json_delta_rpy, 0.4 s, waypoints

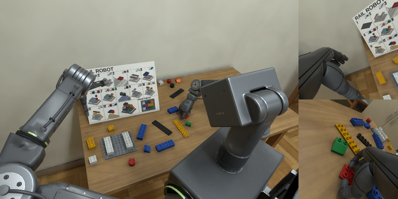R 435 -374 -1, 0 0 -100, -10 99 0, 16, tips 14 18 91, 15 58 91, 5 37 58, -8 34 52, -18 33 47. L 540 176 316, 0 0 -100, -100 0 0, 81, tips 13 10 103, 18 -89 104, 3 -90 105, -11 -90 102, -24 -88 86. Base. Camera 0 328 789, 56 -52 -64, -65 -76 4

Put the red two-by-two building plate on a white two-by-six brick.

{"right": {"position": {"x": 2.0, "y": 0.2, "z": 31.2}, "grip": 0.01, "thumb": {"thumb_x": 2.0, "thumb_y": 19.0, "thumb_z": -7.7}, "index": {"index_x": 3.0, "index_y": -19.3, "index_z": -9.5}, "middle": {"middle_x": 0.0, "middle_y": 0.0, "middle_z": -2.5}, "ring": {"ring_x": 0.0, "ring_y": 0.0, "ring_z": -2.3}, "little": {"little_x": 0.6, "little_y": 0.5, "little_z": -2.4}}, "left": {"position": {"x": 0.0, "y": -0.1, "z": 0.1}, "rotation": {"roll": -0.1, "pitch": 0.0, "yaw": 0.0}}, "base": {"forward": 0.0, "left": 0.1, "turn_left": 0.0}}
